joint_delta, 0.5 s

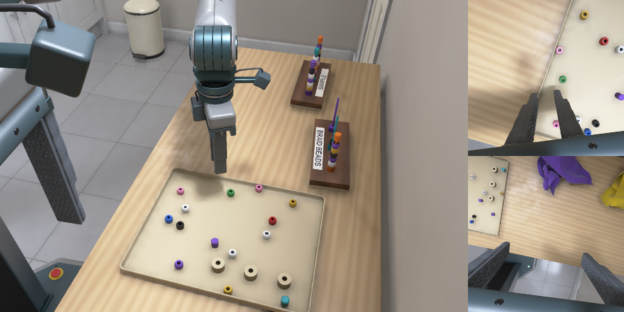R joints 120 57 -89 115 -64 106 -118, 479 -312 369, 0 0 -100, 0 -100 0, 128. L joints 85 38 -93 117 -97 86 -77, 524 155 71, 1 1 -100, 39 -92 0, 29. Torso joints 755. Base. Camera 669 -450 655, -13 72 -68, 98 18 0

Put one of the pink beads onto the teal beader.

R501499500498501501500500 L471455479601459501648500 T499 B500500500
